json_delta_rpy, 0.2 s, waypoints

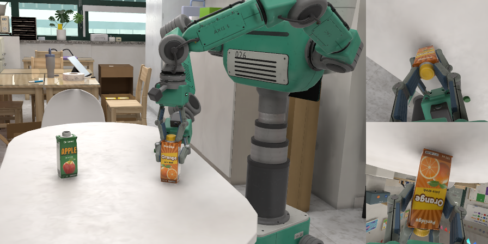R 630 234 66, 66 63 -42, -69 72 0, 47. L 627 232 121, -1 0 -100, 60 -80 0, 27. Base. Camera 1261 1133 401, -58 -78 -22, -81 59 3

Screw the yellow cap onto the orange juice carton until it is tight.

{"right": {"position": {"x": 0.0, "y": 0.1, "z": -0.1}, "rotation": {"roll": 0.2, "pitch": 0.2, "yaw": -0.6}, "grip": 0.65}, "left": {"position": {"x": 0.5, "y": -0.6, "z": 0.3}, "rotation": {"roll": 0.1, "pitch": -0.1, "yaw": 0.2}, "grip": 0.36}}
